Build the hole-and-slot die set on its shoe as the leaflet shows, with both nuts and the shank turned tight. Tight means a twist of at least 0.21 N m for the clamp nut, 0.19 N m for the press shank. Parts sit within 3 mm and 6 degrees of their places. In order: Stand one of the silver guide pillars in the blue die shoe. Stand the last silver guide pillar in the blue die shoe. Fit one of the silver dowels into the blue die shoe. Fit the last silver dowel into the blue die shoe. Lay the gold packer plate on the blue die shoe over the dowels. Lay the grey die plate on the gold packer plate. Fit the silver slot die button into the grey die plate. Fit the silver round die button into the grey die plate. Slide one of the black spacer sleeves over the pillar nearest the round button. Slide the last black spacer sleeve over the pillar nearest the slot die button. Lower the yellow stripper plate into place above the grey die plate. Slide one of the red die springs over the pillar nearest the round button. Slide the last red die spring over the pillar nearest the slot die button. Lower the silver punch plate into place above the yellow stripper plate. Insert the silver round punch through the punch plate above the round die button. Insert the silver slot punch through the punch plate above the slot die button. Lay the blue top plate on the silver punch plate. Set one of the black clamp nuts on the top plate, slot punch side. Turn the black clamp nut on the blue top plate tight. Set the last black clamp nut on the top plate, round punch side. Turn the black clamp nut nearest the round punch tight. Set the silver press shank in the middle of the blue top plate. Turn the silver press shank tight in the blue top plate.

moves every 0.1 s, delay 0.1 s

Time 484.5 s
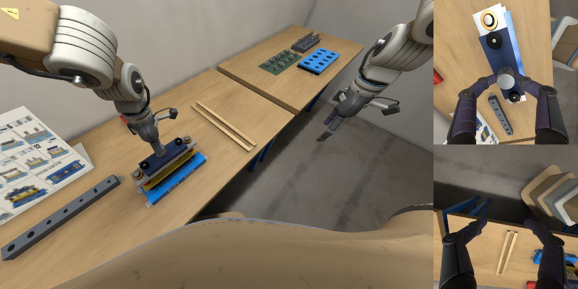C557 R586590323500600500441500419068t500457646i500542647e621508285 L454599309500600500541500409026t500521645i500479646e418495280 E491556

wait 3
Lt500490497i500515495
Lt500501500i500501500
Lt500502500i500498500
Lt500504500i500497500
L499499498t500506500i500494500
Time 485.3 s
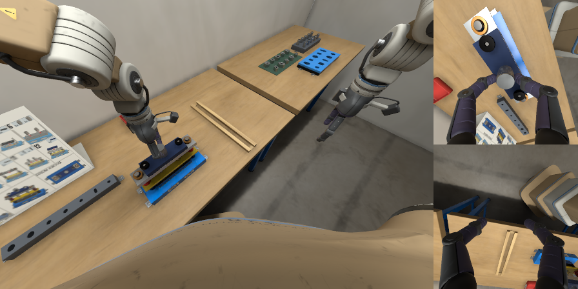C557 R586590323500600500441500419068t500457646i500542647e621508285 L454599309500600500530500405030t500523646i500477647e418494280 E491556

Li500494500
Li500496500
Li500499500
L499498499500488500500
L499498499500466500500
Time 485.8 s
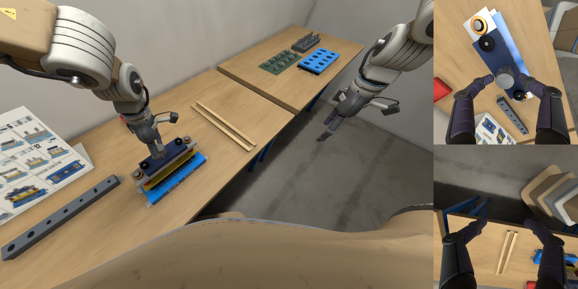C557 R586590323500600500441500419068t500457646i500542647e621508285 L454599309500600500530500405041t500529646i500471647e418494280 E491556

L500499499500449500500
L499499499500443500500
L499499499500441500500
L499499498500442500500
L500499498500444500500e498507504
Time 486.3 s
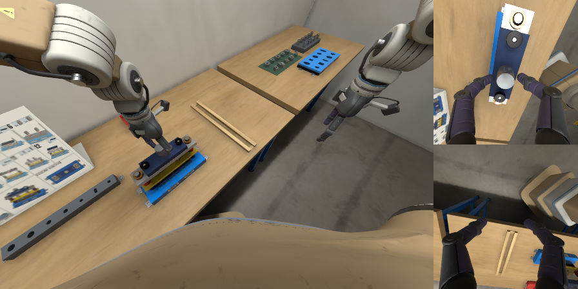C557 R586590323500600500441500419068t500457646i500542647e621508285 L454599309501600500595499468041t500529646i500471647e414499282 E491556

L500498498500443501500
L499499498500442501500
L499499499500442500500
L499499499500443500500
L499499499500442500500
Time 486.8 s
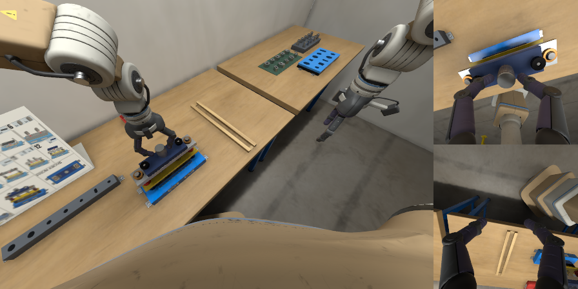C557 R586591323500600500441500419068t500457646i500542647e621508285 L454599309500600500583500556041t500529646i500471647e412503283 E491556

L499499498500442500500e498507503
L499498498500443500500
L500498498500442500500
L500499499500442500500
L499499499500441500500
